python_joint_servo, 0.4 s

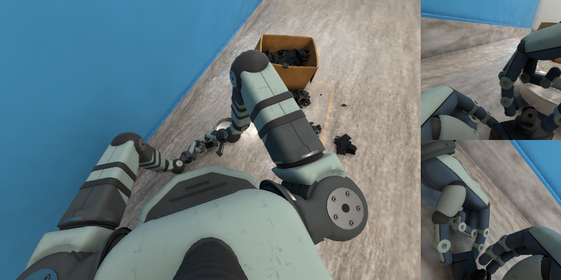R joints 107 -5 -6 114 -31 37 -42, 428 -122 51, 0 0 -100, 82 57 0, 26, tips 12 20 104, 20 59 106, 5 59 106, -8 33 55. L joints 76 -9 5 82 -56 46 -2, 428 -89 23, -2 -87 -49, -100 2 0, 16, tips 14 -19 104, 13 -58 105, 5 -38 53, -9 -36 47. Torso joints 22. Head -17 63. Camera 113 -19 735, 43 -13 -89, -30 -96 0
right.servo_j([1.875, -0.082, -0.102, 1.993, -0.548, 0.639, -0.740])
right.gripper.move(0.026)
right.move_thumb(0.012, 0.020, 0.104)
right.move_index(0.020, 0.059, 0.106)
right.move_middle(0.005, 0.059, 0.106)
right.move_ring(-0.008, 0.033, 0.055)
left.servo_j([1.320, -0.164, 0.080, 1.425, -0.977, 0.811, -0.040])
left.gripper.move(0.016)
left.move_thumb(0.014, -0.019, 0.104)
left.move_index(0.013, -0.058, 0.105)
left.move_middle(0.005, -0.038, 0.053)
left.move_ring(-0.009, -0.036, 0.047)
torso.move(0.022)
head.move(-0.300, 1.099)

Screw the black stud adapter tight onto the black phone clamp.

right.servo_j([1.830, -0.064, -0.229, 1.834, -0.822, 0.294, -1.151])
right.move_index(0.019, 0.058, 0.105)
right.move_middle(0.006, 0.059, 0.106)
right.move_ring(-0.008, 0.033, 0.056)
left.gripper.move(0.001)
left.move_thumb(0.014, -0.030, 0.101)
left.move_index(0.015, -0.046, 0.101)
left.move_ring(-0.009, -0.035, 0.048)
